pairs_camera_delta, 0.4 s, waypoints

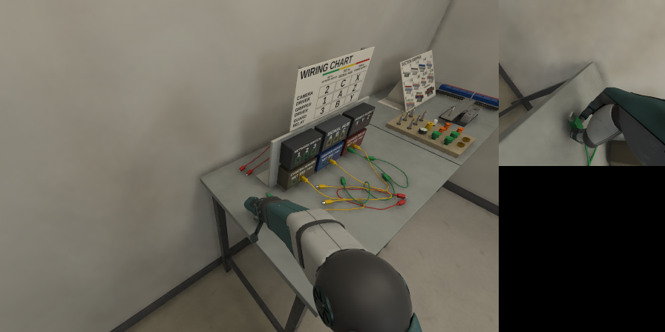R 38 181 843, 29 54 79, -63 -51 58, 4, tips 15 34 124, 16 61 125, 6 44 67. Base. Head 60 41. Camera 708, 0 -75 -66

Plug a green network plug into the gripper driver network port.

position x=+0 y=-1 z=+2 rotation rx=-4.7 ry=+2.9 rz=+12.3 grip=-4 thumb thumb_x=+1 thumb_y=+5 thumb_z=-1 index index_x=+1 index_y=-4 index_z=-1 middle middle_x=+0 middle_y=+0 middle_z=+0 | base forward=+0 left=+0 turn_left=+0.0 | head pan=-0.1 tilt=+0.1
